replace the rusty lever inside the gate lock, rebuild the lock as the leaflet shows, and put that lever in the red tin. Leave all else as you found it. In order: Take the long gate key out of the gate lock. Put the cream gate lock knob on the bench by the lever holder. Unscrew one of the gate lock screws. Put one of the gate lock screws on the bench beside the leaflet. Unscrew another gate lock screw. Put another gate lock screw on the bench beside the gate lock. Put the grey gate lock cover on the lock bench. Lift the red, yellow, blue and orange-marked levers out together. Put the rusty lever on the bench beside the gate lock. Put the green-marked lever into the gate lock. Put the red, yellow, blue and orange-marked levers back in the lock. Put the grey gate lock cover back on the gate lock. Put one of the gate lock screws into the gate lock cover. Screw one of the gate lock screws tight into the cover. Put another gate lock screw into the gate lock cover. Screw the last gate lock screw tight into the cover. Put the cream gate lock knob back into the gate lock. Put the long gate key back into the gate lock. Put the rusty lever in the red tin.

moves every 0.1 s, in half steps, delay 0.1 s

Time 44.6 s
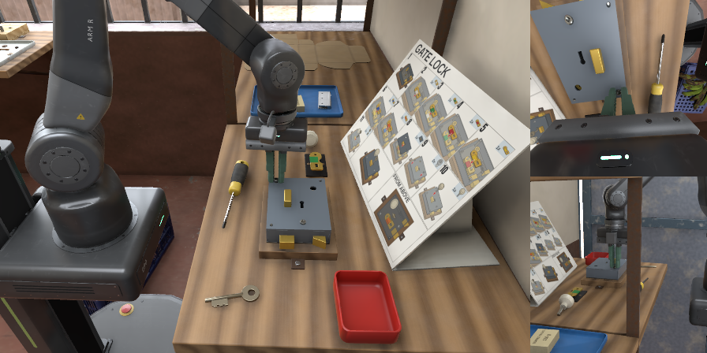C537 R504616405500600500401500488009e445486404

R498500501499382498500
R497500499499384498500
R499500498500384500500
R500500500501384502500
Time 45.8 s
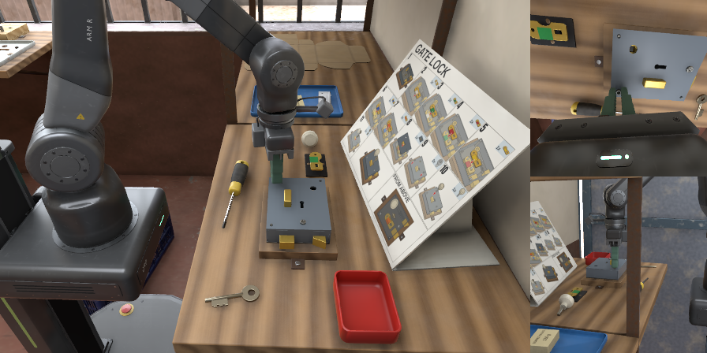C537 R504615405500600500512500401009e445485404

R500462500500506500500
R509462495500528500500
R519472489500554500500
R528482485500578500500
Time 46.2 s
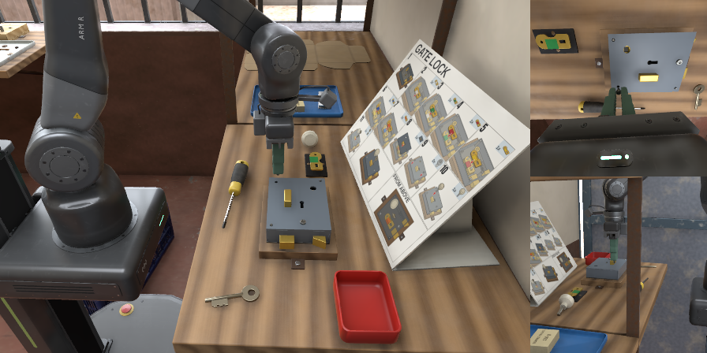C537 R506608404500600500490500401009e441484402

R533488482500594500500
R533494482500598500500
R533498482500600500500
R534502479500600500500
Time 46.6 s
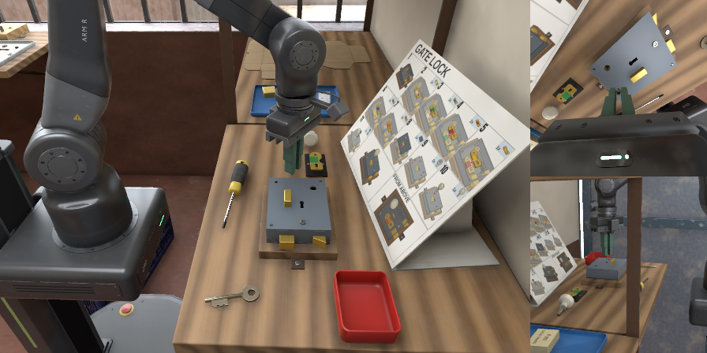C537 R514607400500600500425500433009e445485401

R534502479499598498500
R531504478499598498500
R532506480500600500500
R531508478500600500500
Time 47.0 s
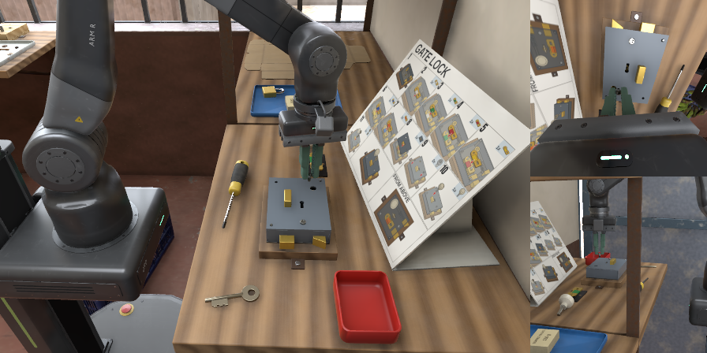C537 R521608396500600500400500503009e452488400

R531508478500600500500
R530510477500600500500
R532512476500600500500
R532514476500600500500
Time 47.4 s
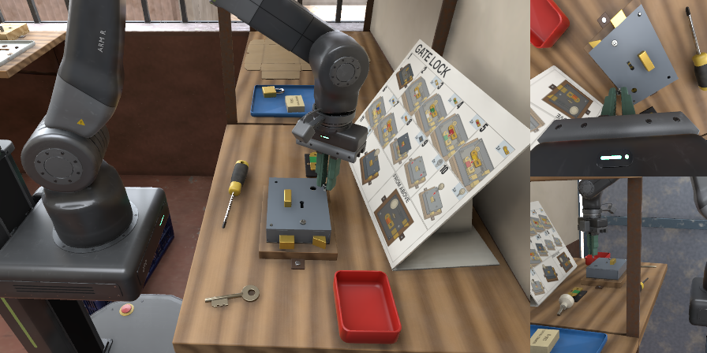C537 R529610391500600500430500572009e459491399

R530516477500600500500
R530520477499600498500
R529524475499600498500
R529530475502598499500
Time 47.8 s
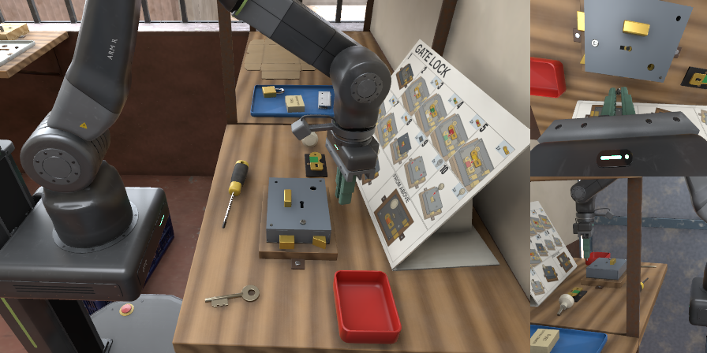C537 R536615385500600500500500600009e467495397

R528538476502592499500
R519544481500572500500
R510544489500546500500
R504530495499522498500
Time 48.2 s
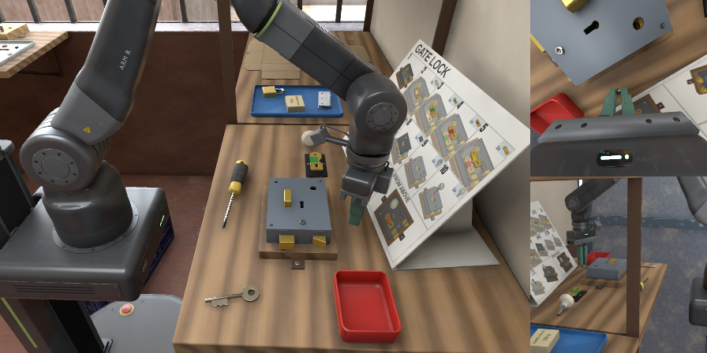C537 R541624381500600500552500585009e476501395

R502514499
R498508501500502500500
R497508499
R497508499
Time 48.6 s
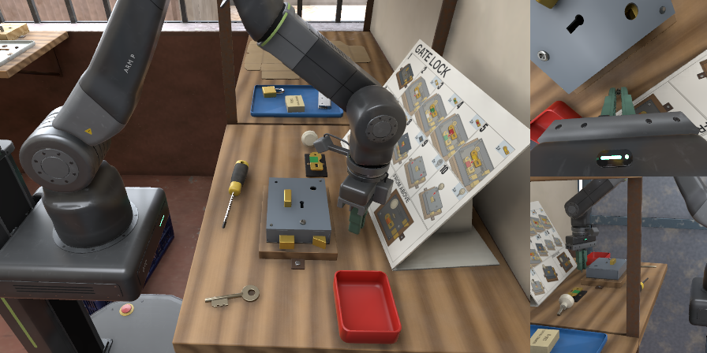C537 R541627381500600500555500583009e478502395

R497506499500498500510
R498502501500498500509
hold
hold
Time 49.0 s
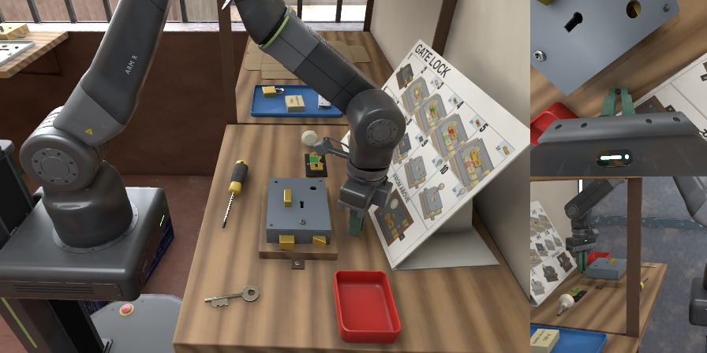C537 R541628381500600500554500584017e478503395

hold
hold
hold
hold
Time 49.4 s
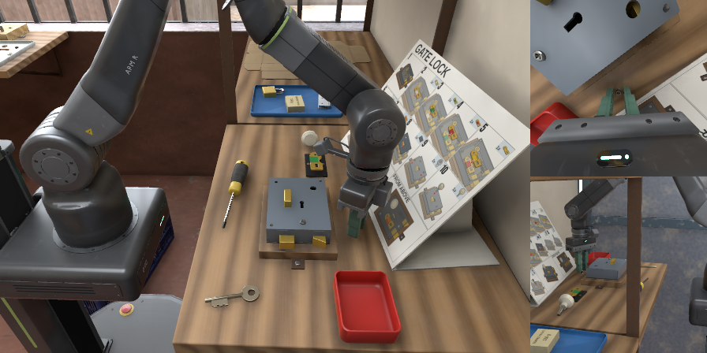C537 R541628381500600500554500584018e478503395

hold
hold
hold
R499492498
R497480499500504500500
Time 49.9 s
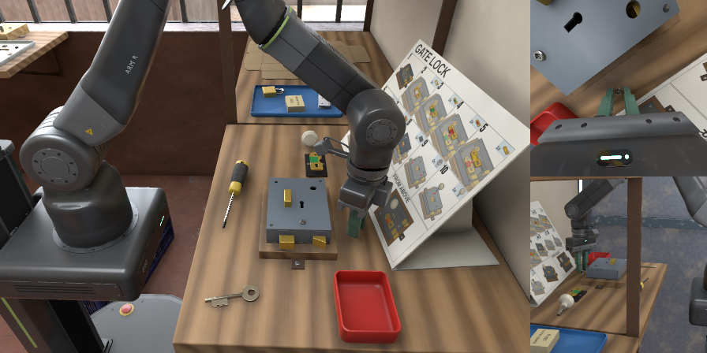C537 R541628381500600500554500584018e478502395

R487454498500522500500
R476434496500546500500
R464436491500570500500
R456452489500588500500
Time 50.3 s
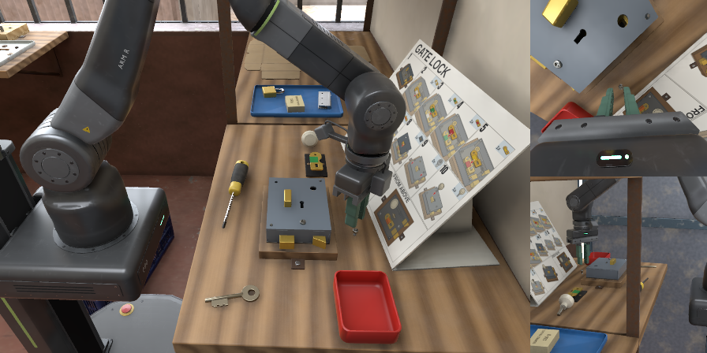C537 R538617380500600500574500568018e469496395

R453466489500596500500
R452476490500598500500
R452486490500598500500
R452492490500598500500
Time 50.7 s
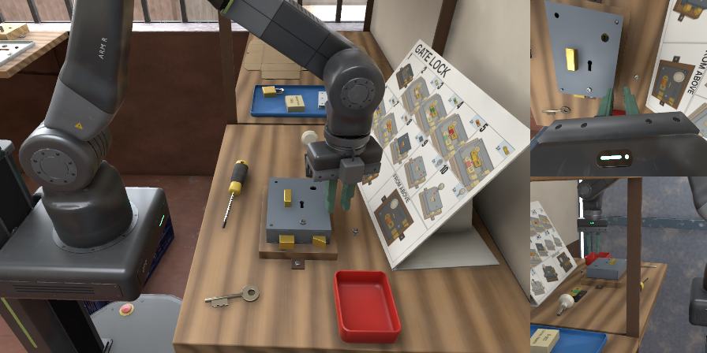C537 R528611378500600500600500501018e459490393

R452498490500598500500
R454506490500594500500
R463518492500578500500
R473528493500556500500
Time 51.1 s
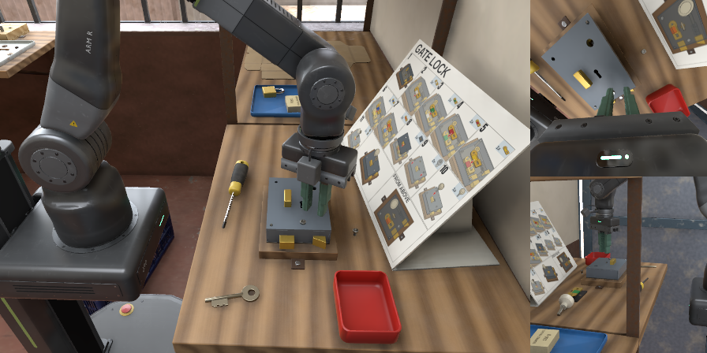C537 R518611376501600500576500435018e453488393

R485528498500530500500
R494520501500510500482
R498510501
hold
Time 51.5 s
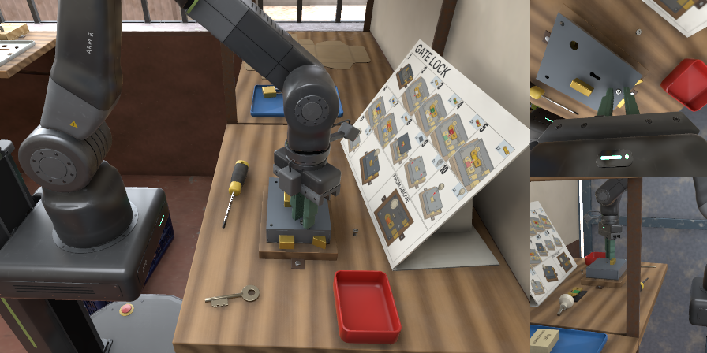C537 R515617375500600500561500421018e456489392

hold
hold
hold
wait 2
R498498501500450500500
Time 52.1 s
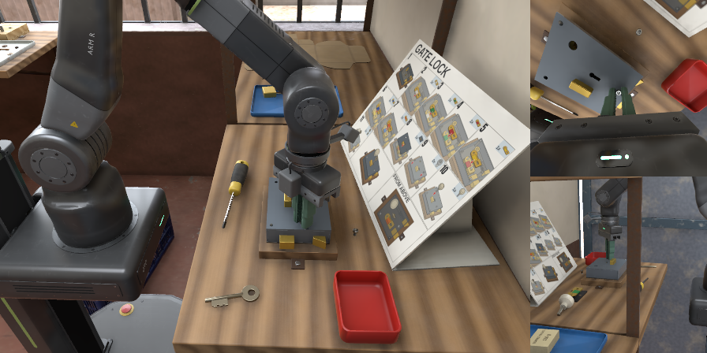C537 R515617375500600500562500421010e456489392

R498498501500400500500
R497498499500384500500
R497498499500384500500
R497498499500384500500
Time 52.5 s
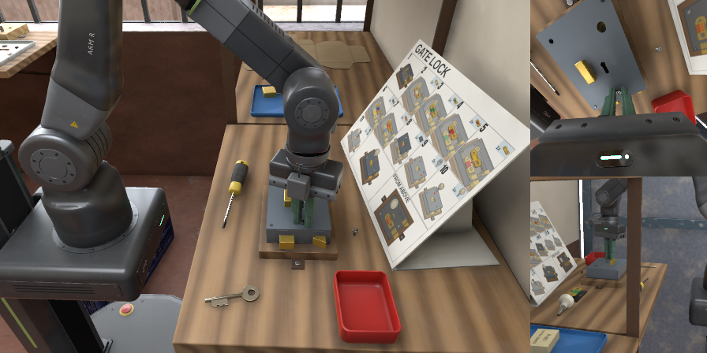C537 R515617375500600500598500480010e456489392

R498498501500382500500
R498498501500382500500
R498498501500384500500
R497498499500384500500
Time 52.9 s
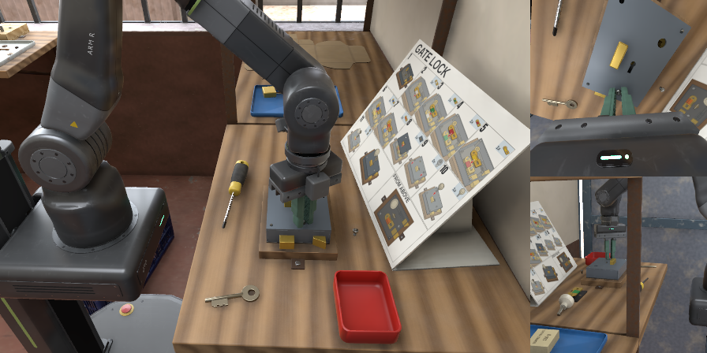C537 R515617375500600500577500564010e456489392

R497498499500382500500
R497498499498382501500
R498498501499382498500
R498498501499382498500
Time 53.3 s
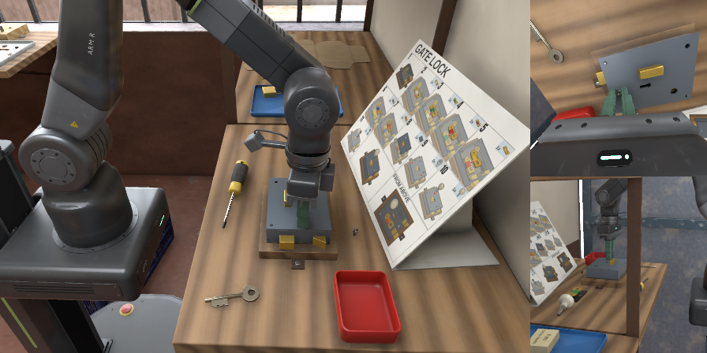C537 R515617375500600500498500600010e456489392

R498498501500384500500
R498498501500384500500
R497498499500382500500
R497498499500382500500
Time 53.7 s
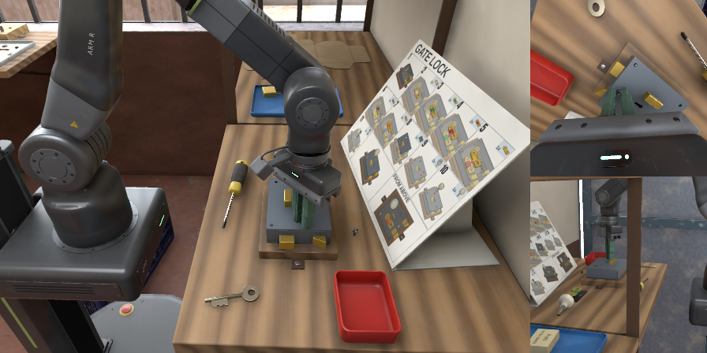C537 R515617375500600500421500561010e456489392

R498498501500384500500
R498498501500384500500
R498498501499382498500
R498498501499382498500
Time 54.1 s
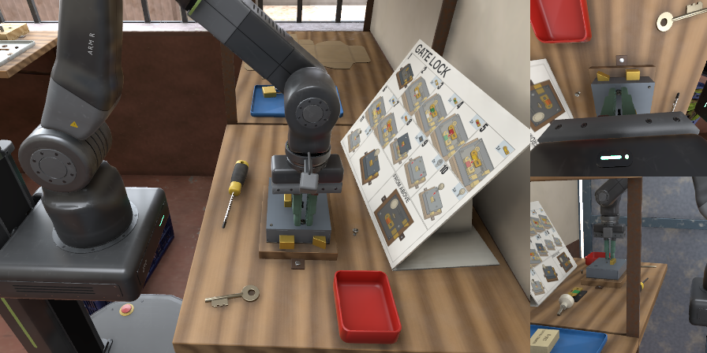C537 R515617375500600500403500476010e456489392

R498498501500382500500
R498498501500382500500
R497498499500390500510
R497498499500430500508
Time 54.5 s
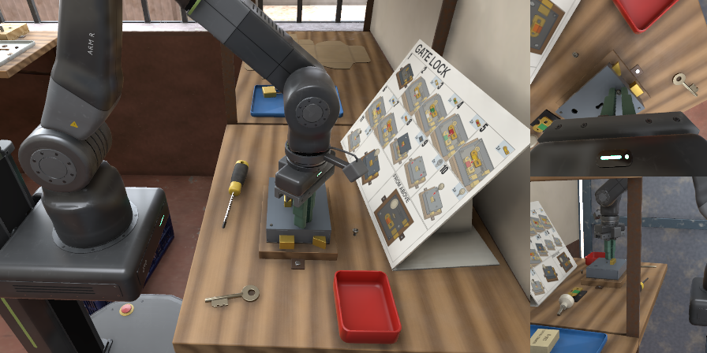C537 R515617375500600500458500409010e456489392

R497498499500470500500
hold
hold
hold
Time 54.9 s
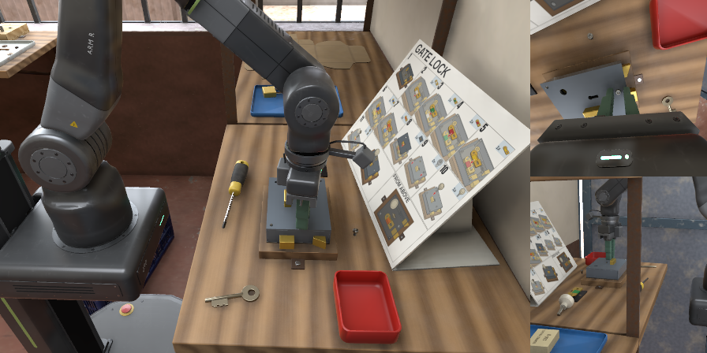C537 R515617375500600500480500402018e456489392

hold
hold
R500498500500550500500
R500498500500600500500
R498500501500616500500
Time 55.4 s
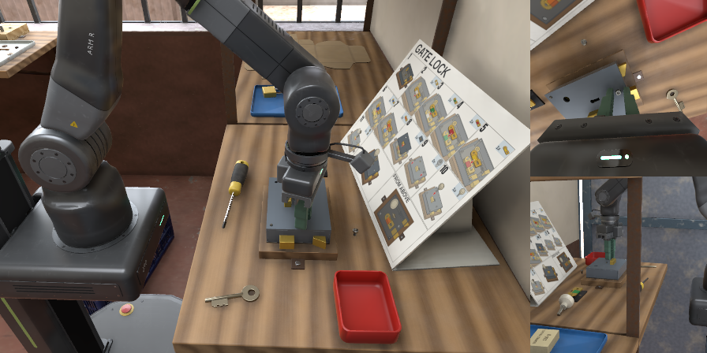C537 R515617375500600500445500416018e456489392

R498500501500616500500
R498498501500616500500
R498498501500618500500
R498498501500618500500
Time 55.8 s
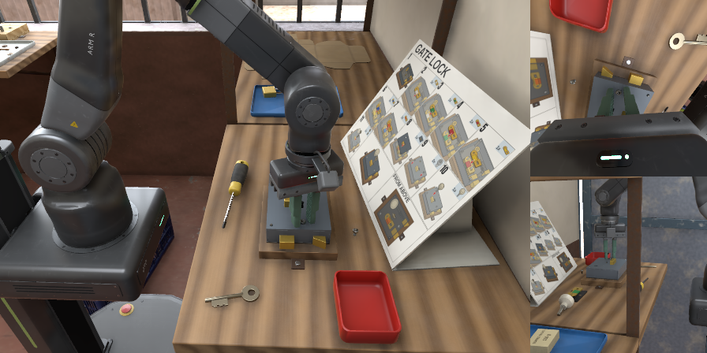C537 R515617375500600500400500491018e456489392

R499500498500616500500
R499500498500616500500
R498498501500618500500
R498498501500618500500
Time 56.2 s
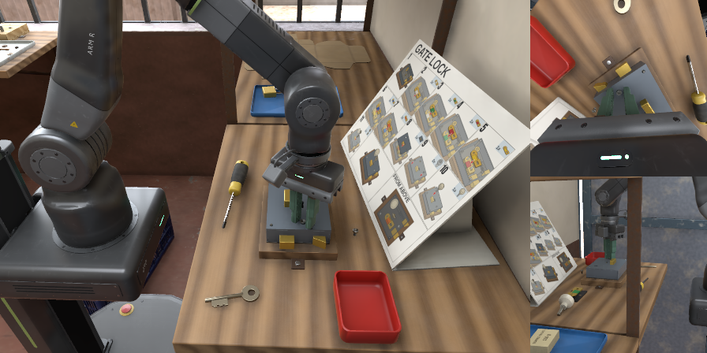C537 R515617375500600500430500572018e456489392

R498500501500616500500
R497500499500616500500
R497498499500618500500
R498498501500618500500
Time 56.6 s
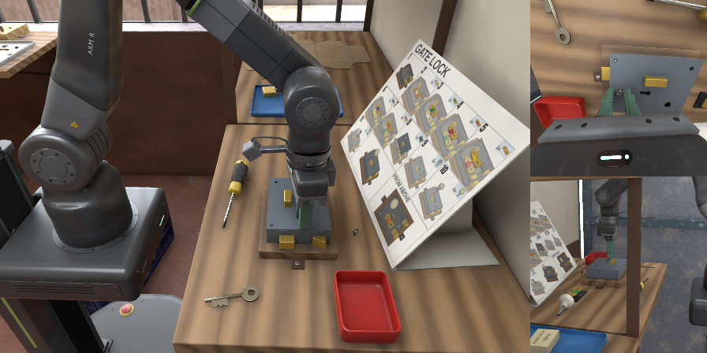C537 R515617375500600500513500599018e456489392

R498498501500616500500
R500500500500616500500
R499500498500618500500
R497498499500618500500
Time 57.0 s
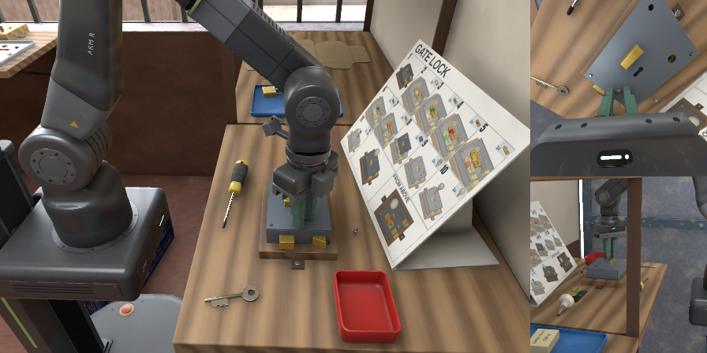C537 R515617375500600500585500552018e456489392

R498498501500618500500
R498500501500616500500
R498500501499616498500
R498498501499618498500
